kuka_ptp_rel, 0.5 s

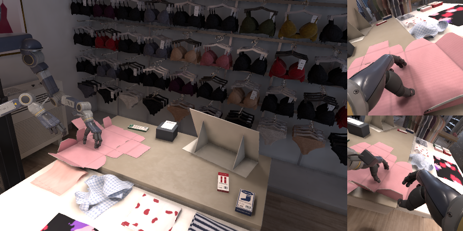R joints 18 33 -58 97 11 -77 56, 512 7 125, 2 31 -95, 100 -6 0, 46, tips 15 16 124, 24 78 125, 7 77 125, -10 40 66, -21 39 59. L joints 23 28 -35 69 28 -50 14, 610 130 19, 5 -38 -93, -100 -4 -4, 77, tips 15 -1 124, 24 -93 126, 6 -93 125, -10 -40 66, -22 -39 60. Torso joints 682. Base. Camera 1592 -785 820, -40 82 -41, 88 46 7

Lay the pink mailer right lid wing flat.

R: PTP_REL {A1 0.26, A2 -2.30, A3 -0.84, A4 -1.91, A5 -1.90, A6 3.26, A7 -0.16}
R: GRIP(45.6)
R: SET_index({index_x 0.0, index_y -1.1, index_z 0.0})
L: PTP_REL {A1 0.03, A2 -0.04, A3 0.00, A4 0.08, A5 -0.02, A6 -0.03, A7 0.00}
L: GRIP(62.3)
L: SET_thumb({thumb_x 0.9, thumb_y 1.0, thumb_z 0.3})
L: SET_middle({middle_x 0.1, middle_y 0.1, middle_z 1.1})
